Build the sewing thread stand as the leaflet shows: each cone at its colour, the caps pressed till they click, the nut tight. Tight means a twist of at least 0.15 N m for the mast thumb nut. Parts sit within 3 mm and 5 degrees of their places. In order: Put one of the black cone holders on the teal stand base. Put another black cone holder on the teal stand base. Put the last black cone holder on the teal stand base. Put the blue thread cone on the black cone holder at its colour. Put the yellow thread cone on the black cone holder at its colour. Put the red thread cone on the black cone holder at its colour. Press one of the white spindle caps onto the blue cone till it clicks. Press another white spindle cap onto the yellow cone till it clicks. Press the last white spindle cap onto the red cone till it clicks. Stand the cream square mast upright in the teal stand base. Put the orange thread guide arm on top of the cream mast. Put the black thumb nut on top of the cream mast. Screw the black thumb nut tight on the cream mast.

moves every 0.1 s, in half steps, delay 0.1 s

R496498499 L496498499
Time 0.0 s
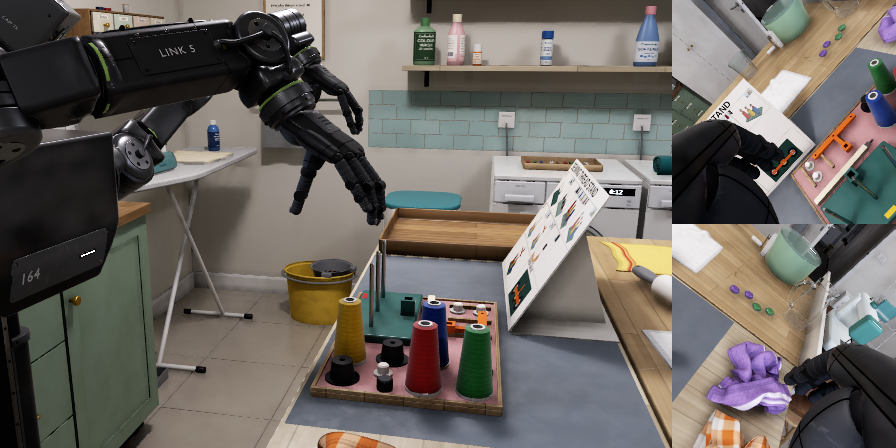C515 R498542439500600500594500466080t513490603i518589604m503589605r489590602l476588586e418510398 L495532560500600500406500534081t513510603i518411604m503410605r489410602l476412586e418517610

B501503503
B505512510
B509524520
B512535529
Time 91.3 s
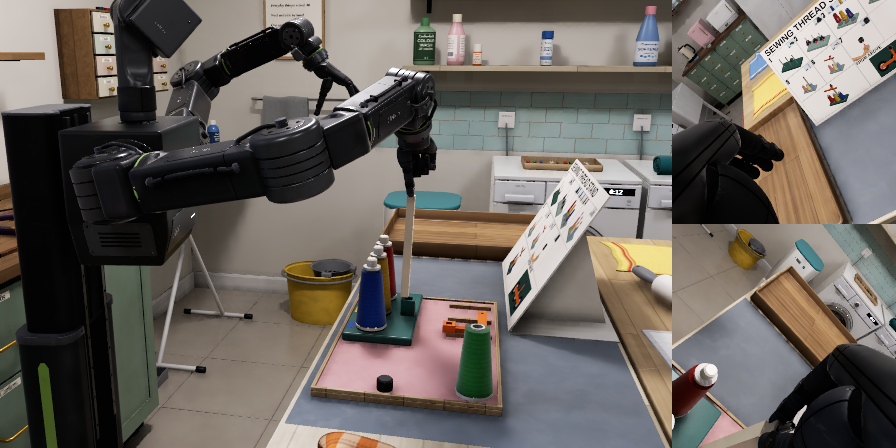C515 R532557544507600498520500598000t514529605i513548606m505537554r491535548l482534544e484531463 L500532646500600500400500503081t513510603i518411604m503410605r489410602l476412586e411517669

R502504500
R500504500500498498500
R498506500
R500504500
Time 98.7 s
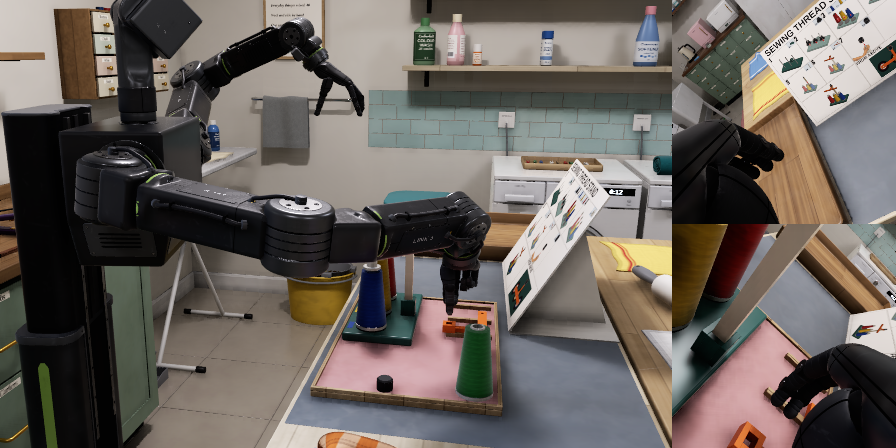C515 R549606528499600500520500598034t513515604i520562605m505562605r492534555l482533550e485557464 L500532646500600500400500503081t513510603i518411604m503410605r489410602l476412586e411518669

Rt500500501i500501500m500501500r500500501
Rm500501500l500500501
hold
R498500498
R498514500
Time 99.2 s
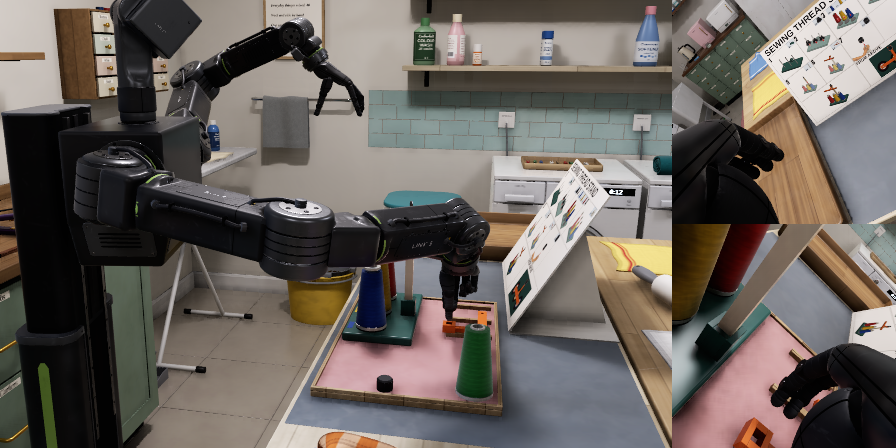C515 R549608527500600500520500598034t512516605i520563605m505563605r492534556l482533550e485558464 L500532646500600500400500503081t513510603i518411604m503410605r489410602l476412586e411518669

R498530500500502498500
R498538500
R496538499t500504499i500498500m500498500
R496528499t500510499i500492500m500492500
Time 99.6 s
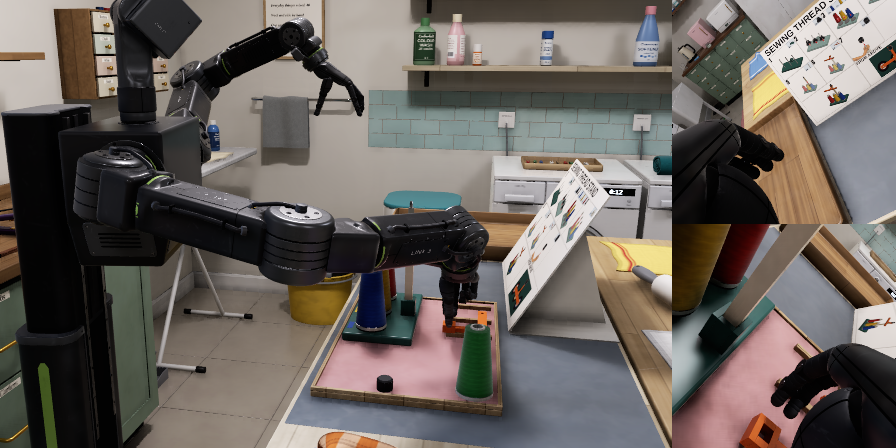C515 R549612528500600500521500598034t512516605i520563605m505563605r492534556l482533550e485560464 L500532646500600500400500503081t513510603i518411604m503410605r489410602l476412586e411518669

R496516499t500512500i500489500m500488500
Rt500505500i500493500m500494500
Rt501505499i499499500m500498499r500500499l500500499
Rt502514495i499496498m499495497r500500497l500500498
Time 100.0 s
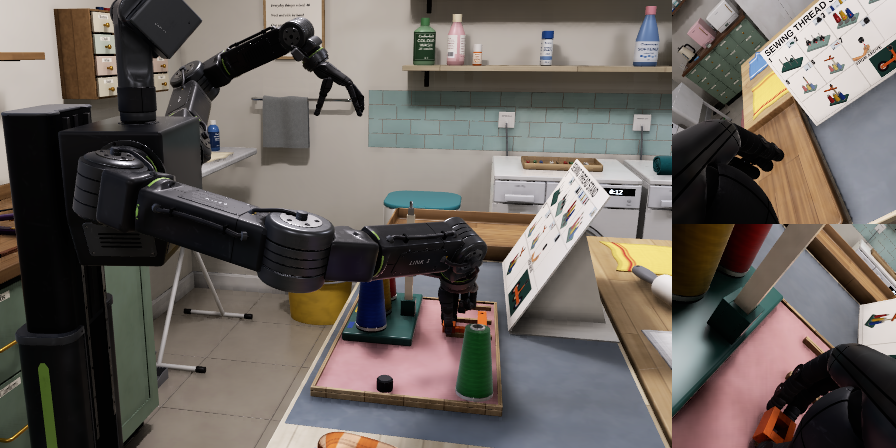C515 R549615528500600500521500598019t512523605i520555606m505555606r492534556l482533550e484562465 L500532646500600500400500503081t513510603i518411604m503410605r489410602l476412586e411518669

Rt503521492i499492497m499492496
R498500498t502519493l501500498
R498496498500502500500t502520493i499490497m500489496r500500498l501500498
R498478500500508500500r500500498
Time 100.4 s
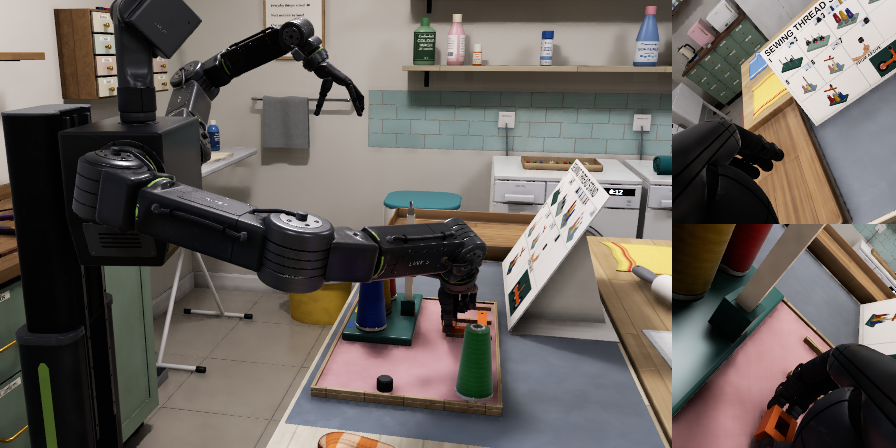C515 R549616528500600500521500598017t513526604i520555605m505555605r492534553l483533548e484562465 L500532646500600500400500503081t513510603i518411604m503410605r489410602l476412586e411518669

R497456497498516498500r500500498l500500498
R490432492498526498500r500500498l500500498
R483420486498534498500e484442451
R472424478498542498500r500500498l500500498e477442444
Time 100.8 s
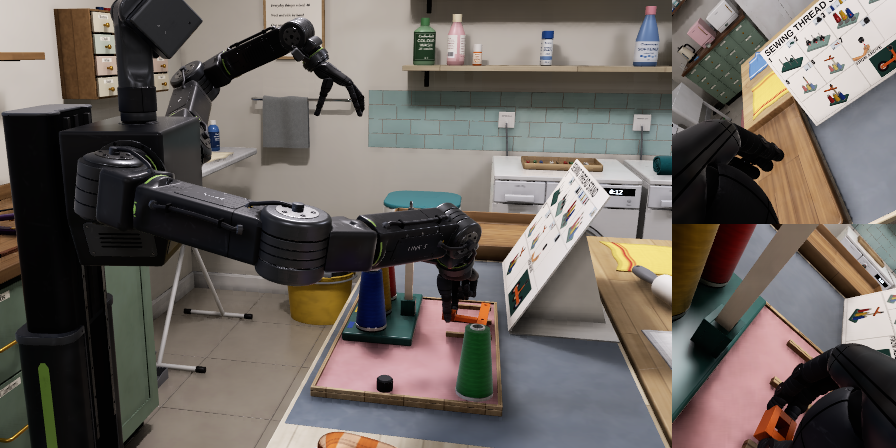C515 R548608527501600499531501595017t513526604i520555605m505555605r492534550l482533546e484559461 L500532646500600500400500503081t513510603i518411604m503410605r489410602l476412586e411518669

R465436472498544498500e470446440
R456454466499544496500e464458439
R451470463500544498500r500501499l500501499e460464440
R444484457500544498500
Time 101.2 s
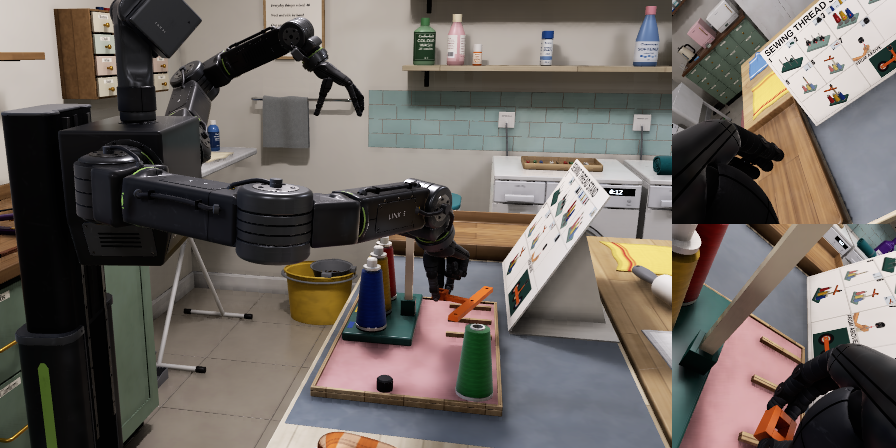C515 R542598522503600497555500584017t513526604i520555605m505555605r492534549l482533544e479549451 L500532646500600500400500503081t513510603i518411604m503410605r489410602l476412586e411518670

R438496454498544498500
R437506452498544498500r499501499l500501499
R440516454498546500500
R445528459498546500500
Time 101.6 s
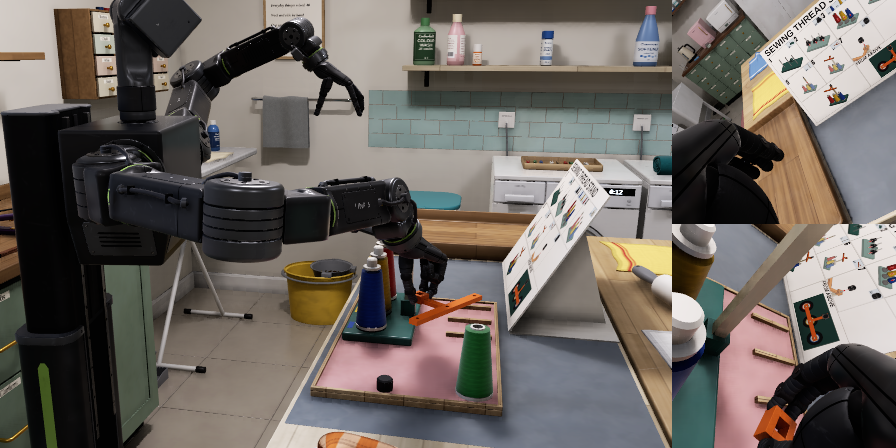C515 R532597514504600496575499566017t513526604i520555605m505555605r491535548l482535543e471545441 L500532646500600500400500503081t513510603i518411604m503410605r489410602l476412586e411518670

R452542465496546499500
R461560471496544499500
R472572478496540499500
R481570486498532500500e505534507
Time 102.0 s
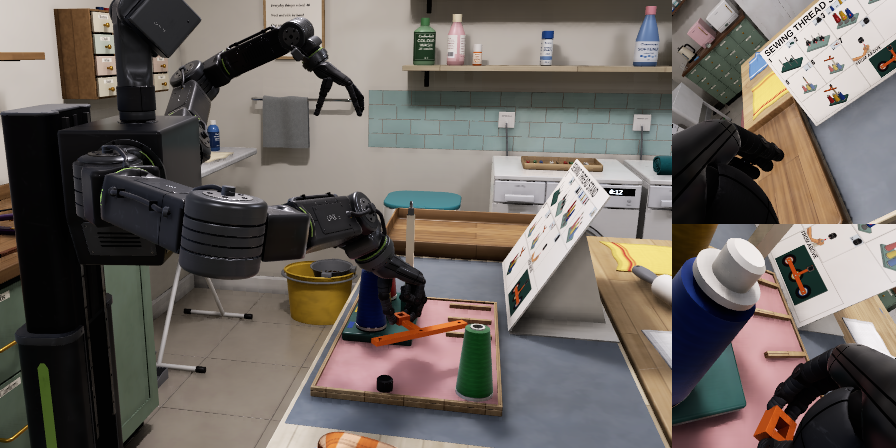C515 R525605508503600493590500543017t513526604i520555605m505555605r491535547l482535543e466548436 L500532646500600500400500503081t513510603i518411604m503410605r489410602l476412586e411517670

R489560494498524500500e509524508
R495544497
R496532499t501515495i499493498m499492497
R498520500t500505498i500497499m500497499
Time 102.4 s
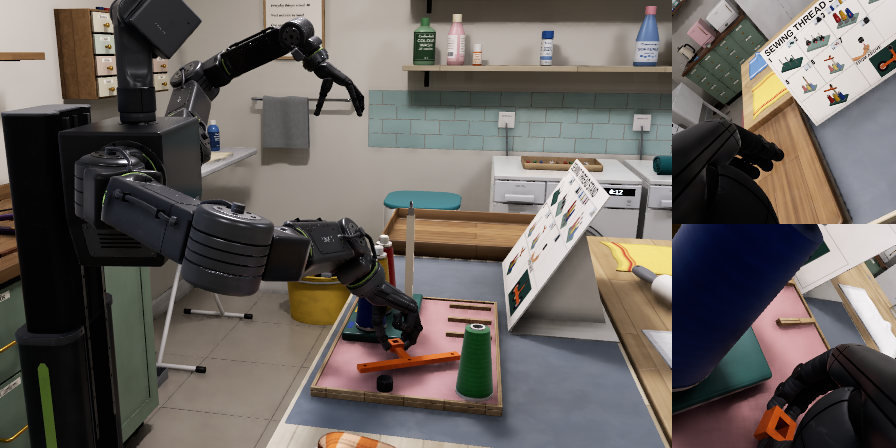C515 R523616507502600492595500531017t513526604i520555605m505555605r491535547l482535543e466553437 L500532646500600500400500503081t513510603i518411604m503410605r489410602l476412586e411518669

Rt500499500i500501500m500501500
Rt500499500
Rt500499500i500503500m500502500
Rt500499500i500504500m500503500
Rt500494500i500508501m500506500r500500501l500499501
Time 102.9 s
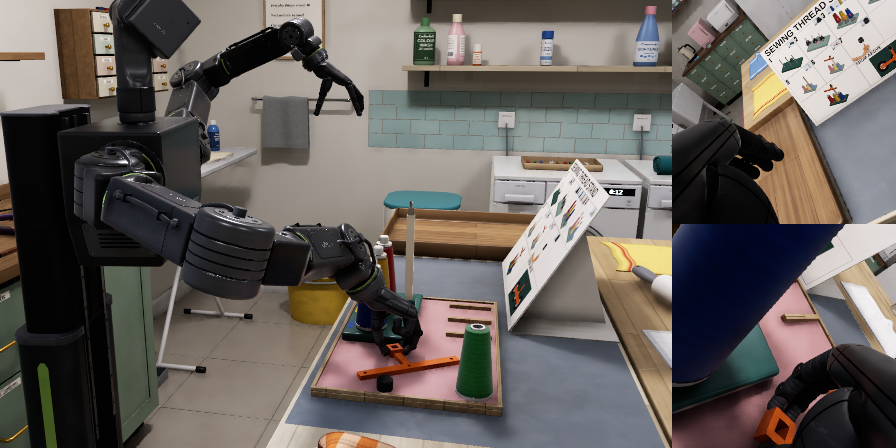C515 R523617507503600492595500531021t512523604i520556604m505557605r491535547l482535543e467555437 L500532646500600500400500503081t513510603i518411604m503410605r489410602l476412586e412518669

Rt500492500i500509501r500499504
Rt501491500i500510501r500499503l501498504
Rt501495500i500510501r500499506l500499503
Rt500499500i500509501l501498503
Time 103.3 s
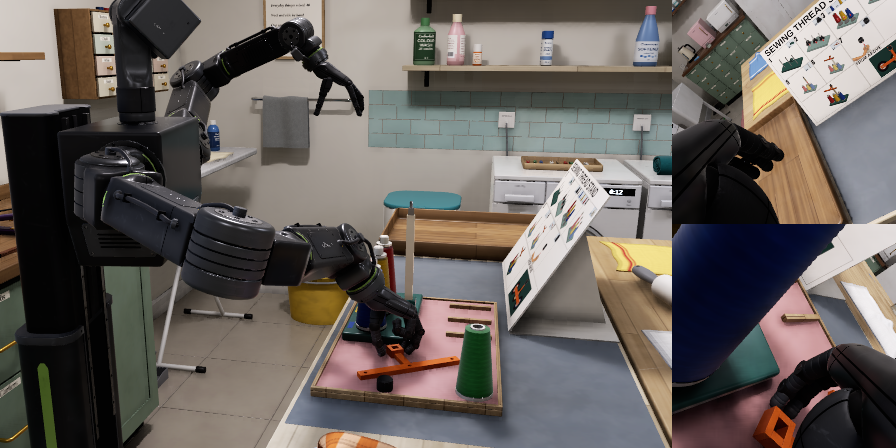C515 R523617507503600492595500531033t512516604i520561605m505562605r491535550l482534544e467555437 L500532646500600500400500503081t513510603i518411604m503410605r489410602l476412586e412518669

Rt500501500i500508501l500500504
Ri500508501r500500502
hold
hold
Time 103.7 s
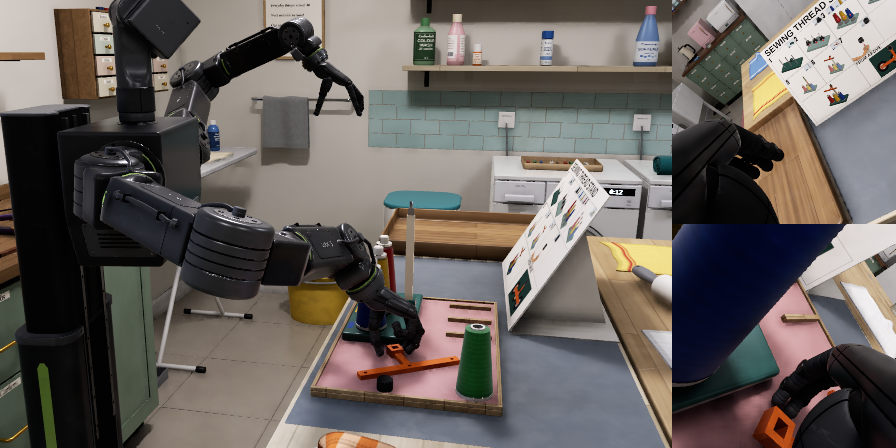C515 R523617507503600492595500531035t513515604i519564605m505563605r491534555l482533549e467555437 L500532646500600500400500503081t513510603i518411604m503410605r489410602l476412586e412518669

R498484498504500501500i501507500
R499466496507500504500
R499456496511500504500i501500500
R498460498513500505500i500493500
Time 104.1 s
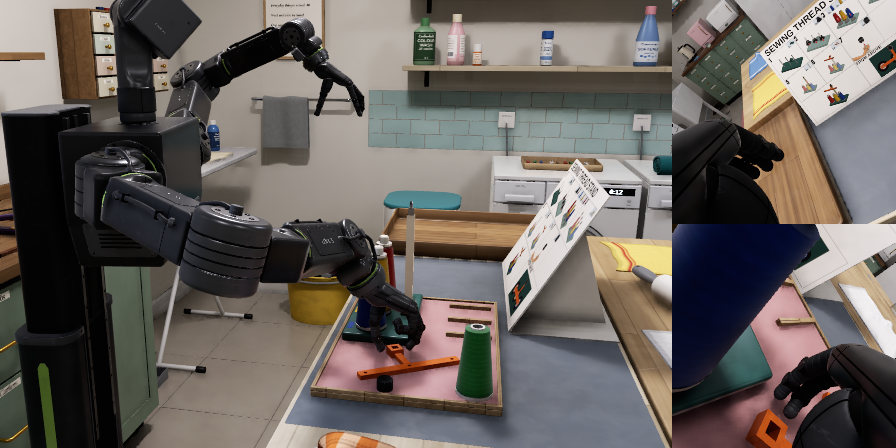C515 R523614507502600494595500531038t513515604i520571605m505563605r491534556l482533550e466554436 L500532646500600500400500503081t513510603i518411604m503410605r489410602l476412586e412518669

R497474497
Ri500495500
Ri500498500
hold
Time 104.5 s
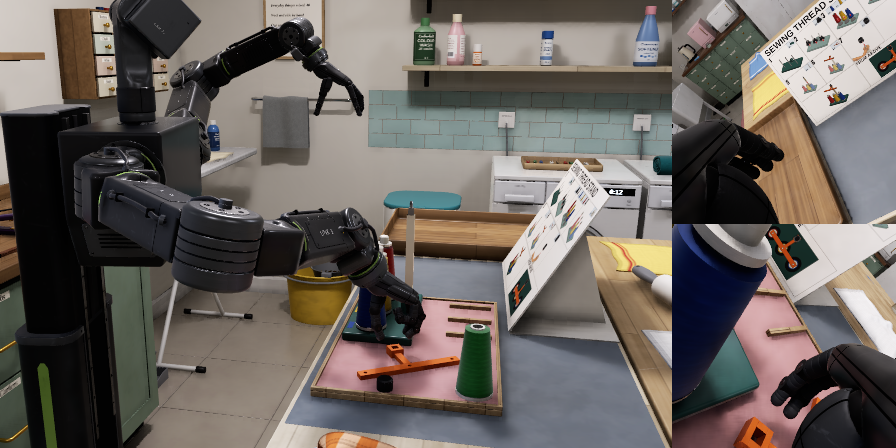C515 R523610507500600499595500531035t513515604i520563606m505563605r491534556l482533550e464552435 L500532646500600500400500503081t513510603i518411604m503410605r489410602l476412586e411518669

hold
R500514500
R500530500502498498500
R500540500
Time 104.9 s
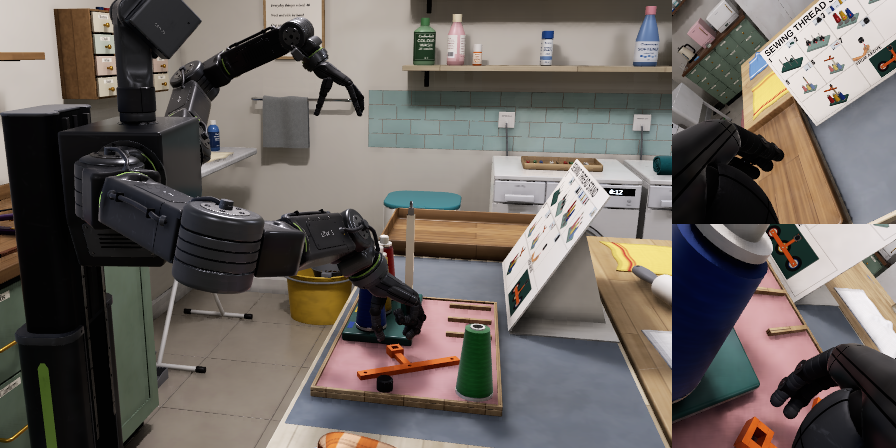C515 R523611507500600499595500531035t513515604i520563606m505563605r491534556l482533550e464552435 L500532646500600500400500503081t513510603i518411604m503410605r489410602l476412586e411518669

R500538498t500502500i500496500m500497500
R500526498t500508500i500491500m500492500
R498516500t500511500i500488500m500488500
Rt500511501i500494500m500495500
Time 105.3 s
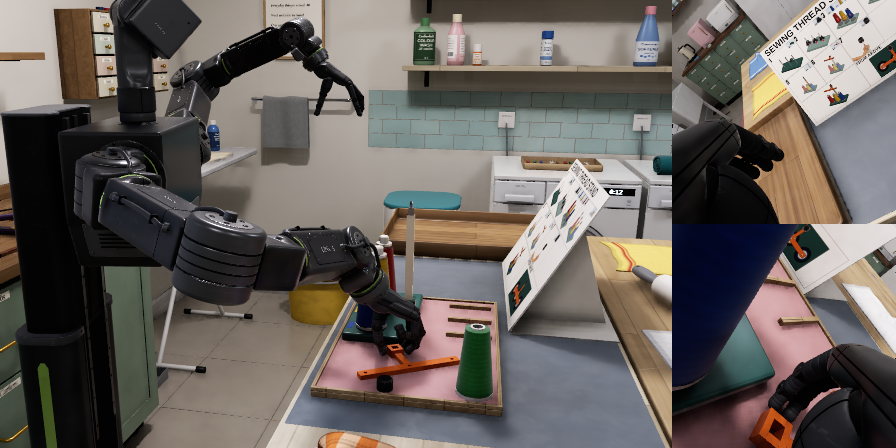C515 R523617507500600500595500532024t513520604i520557606m505557605r491534556l482533550e464555435 L500532646500600500400500503081t513510603i518411604m503410605r489410602l476412586e411518669

Rt500500501i500494500m500497500
Rt500506498i499494498m500496498r500500499
Rt502513495i498490496m499491496r500500497l501500498
Rt503521492i498488495m499489495
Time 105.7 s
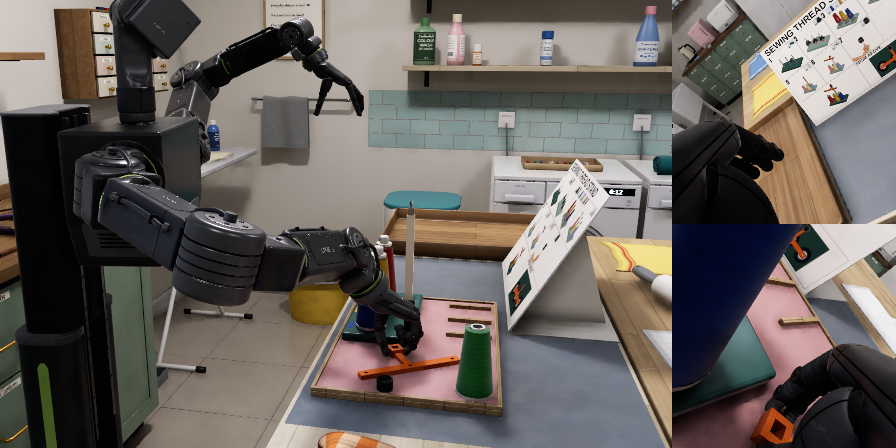C515 R524617507501600500595499532018t512523605i520554606m506554605r491534555l482533550e464556435 L500532646500600500400500503081t513510603i518411604m503410605r489410602l476412586e411518669

R497500497
R500488498500504500500t503522493i498488497m500489496r500500498l501500498
R505472497498510500500r500500498
R509460498494520499500t503522492i498488496r500500498l500500498
